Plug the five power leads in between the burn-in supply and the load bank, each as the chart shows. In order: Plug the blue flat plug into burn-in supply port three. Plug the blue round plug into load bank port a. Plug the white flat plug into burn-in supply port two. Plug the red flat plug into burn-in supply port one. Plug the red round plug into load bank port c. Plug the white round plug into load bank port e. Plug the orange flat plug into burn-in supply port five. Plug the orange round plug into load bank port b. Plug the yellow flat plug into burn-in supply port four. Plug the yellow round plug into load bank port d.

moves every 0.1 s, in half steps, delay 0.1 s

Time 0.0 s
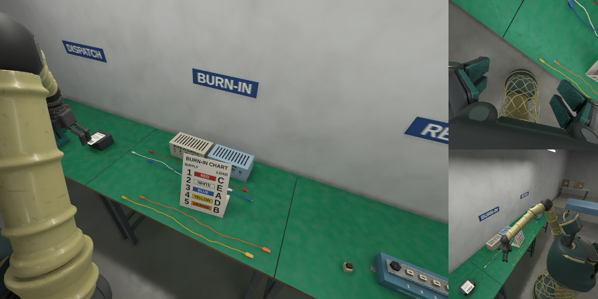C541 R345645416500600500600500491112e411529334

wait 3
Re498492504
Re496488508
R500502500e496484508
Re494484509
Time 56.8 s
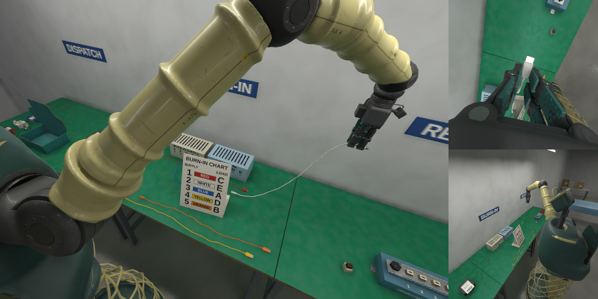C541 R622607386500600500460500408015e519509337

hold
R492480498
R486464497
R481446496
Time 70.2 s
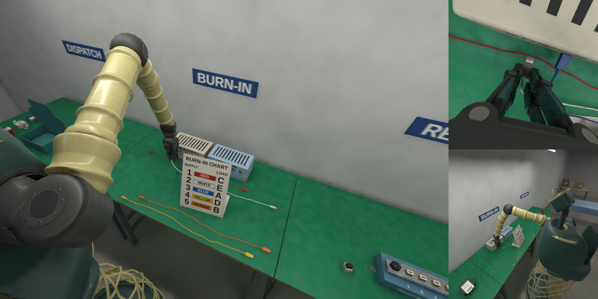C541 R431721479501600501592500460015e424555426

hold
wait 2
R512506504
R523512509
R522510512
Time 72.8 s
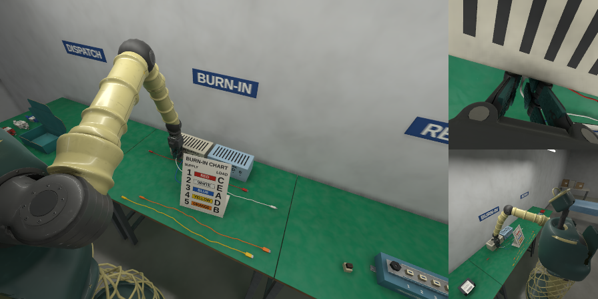C541 R436723484500600499592500460015e429560428

hold
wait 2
R506504508
R502504503
R502504499
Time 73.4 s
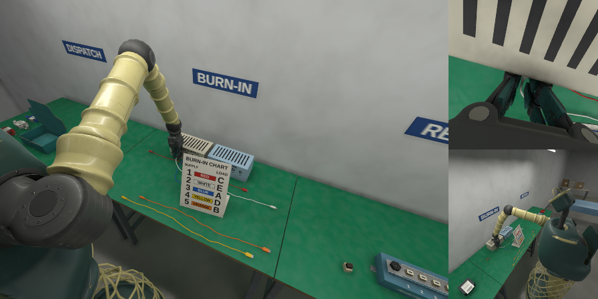C541 R436723484500600500592500460015e429559428

R501504497
hold
hold
R501502497
hold
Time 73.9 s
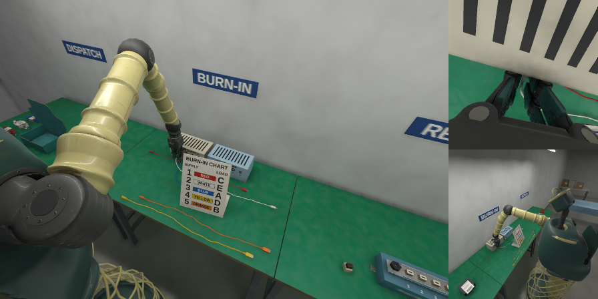C541 R436723484500600501592500460015e429559428

hold
R501502497500500500514
R501502497500500500509
R499502498
hold
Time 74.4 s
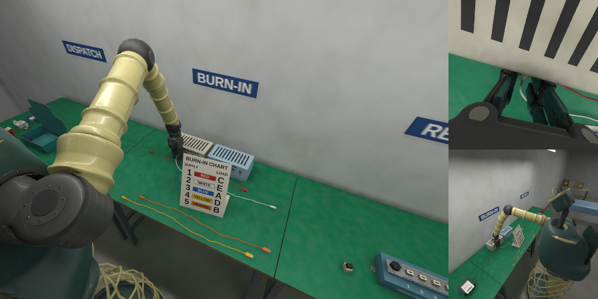C541 R437723484500600501592500460024e429559428

hold
hold
hold
R499484496498500501500
R502466489
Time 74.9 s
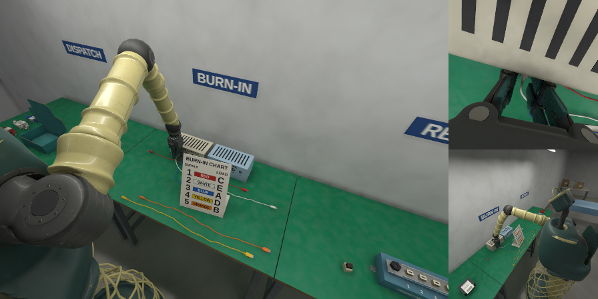C541 R436722484500600500592500460024e429558427

R513452477500506500500
R526450463500512500500
R551460457500522500500
R570476454498530501500
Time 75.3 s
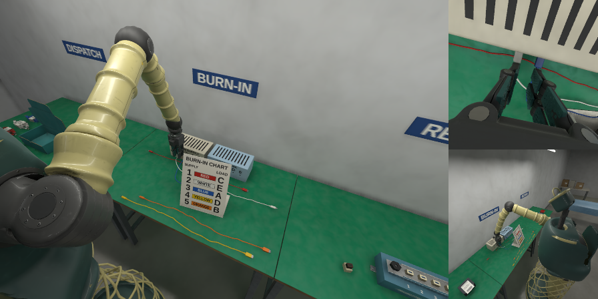C541 R442712477500600501588500452024e432547424

R582488453498534501500
R584492454500536500500
R582494453499536498500
R577494456499534498500
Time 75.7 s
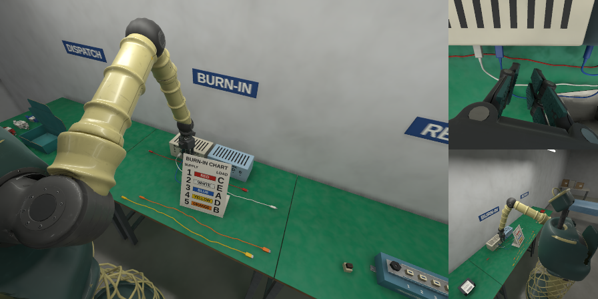C541 R460710466500600500572500431024e444543421

R577496461499534498500
R577500464498536501500
R574500467500536500500
R570500468500536500500
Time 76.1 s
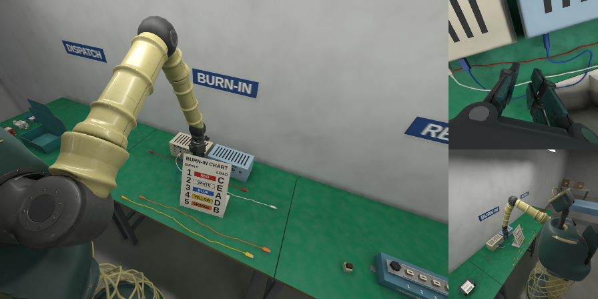C541 R477710459500600500551500414024e455541418

R568500469499534498500
R568502472499534498500
R569504471500536500500
R568506469500536500500
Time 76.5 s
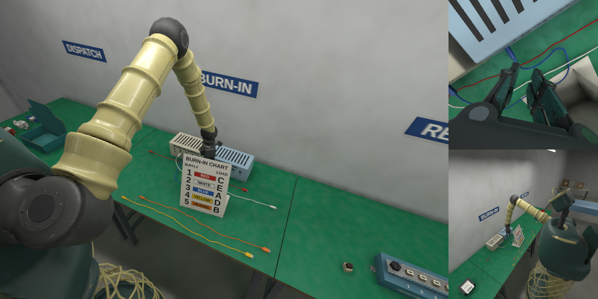C541 R492711452500600500526500404024e464542416

R566506469499536498500
R564506470499534498500
R565506471500534500500
R570510468500536500500
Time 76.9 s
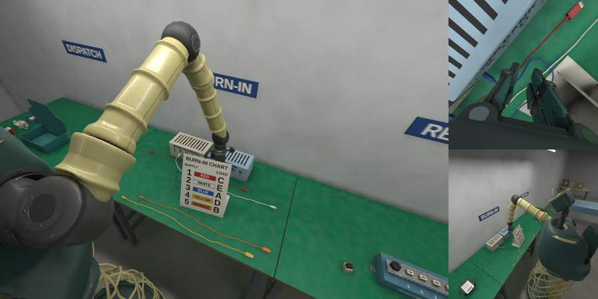C541 R507712446500600500500500400024e472544414

R578518465500536500500
R583522466499534498500
R583528466499532498500
R578534465502528499500
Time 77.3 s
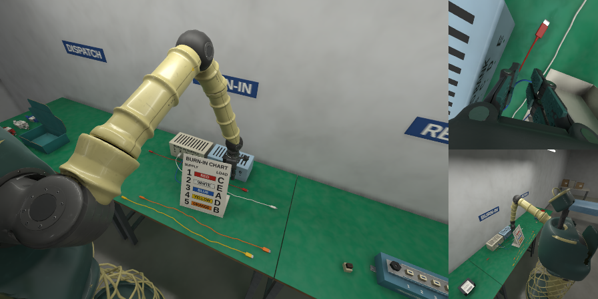C541 R525717438500600499474499403024e483550412

R565538471502522499500
R554538476500516500500
R539532486500512500500
R526522492501508497500
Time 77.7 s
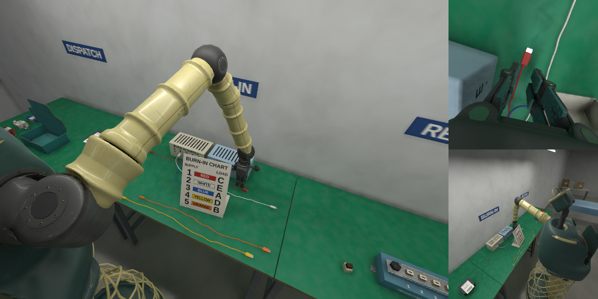C541 R537725433499600499461499408024e493558410

R511510495
hold
R499498498500500500500
hold
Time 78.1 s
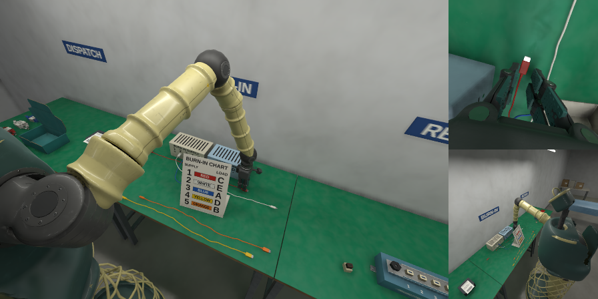C541 R538727432500600500460500409024e494560410

hold
hold
hold
R497498499
R496498501
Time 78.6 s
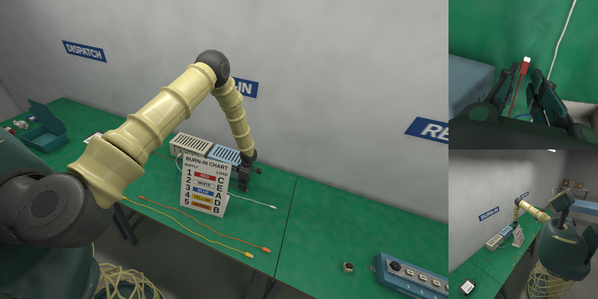C541 R538727432500600499460500409024e494560410

hold
hold
hold
R497512502500502500500
R494526506502504499500
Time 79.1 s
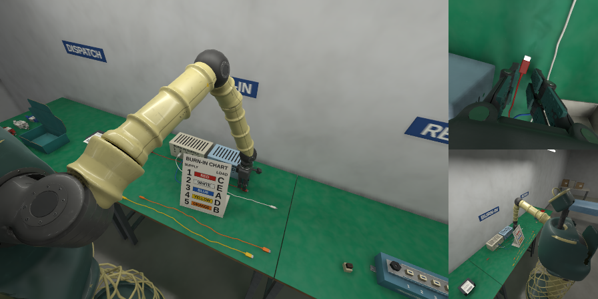C541 R538727433500600500460500409024e493560410

R495528503
R498520501500502500500
R499510498
hold
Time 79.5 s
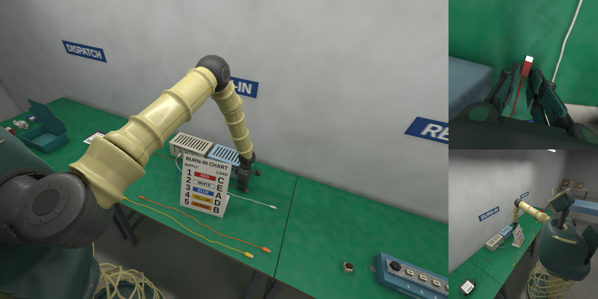C541 R538732433500600500458500409024e494564411

hold
hold
hold
R500502500
R497506499
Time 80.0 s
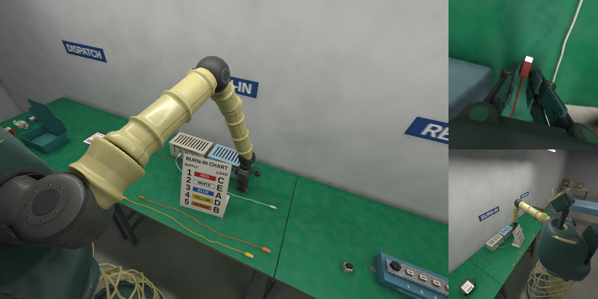C541 R538732433500600500458500409024e494565411

R497506499
R499504498
hold
R500504500
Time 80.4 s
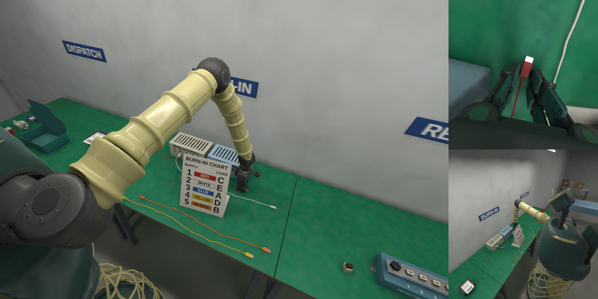C541 R537734433500600500458500409024e494566411

hold
R499502498
R499500498
hold
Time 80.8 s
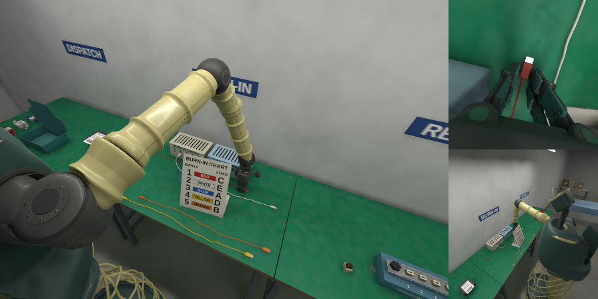C541 R537734433500600500458500409024e495566411

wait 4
R500498500500500500490
R500496500500500500490
R500496500500500500479
hold
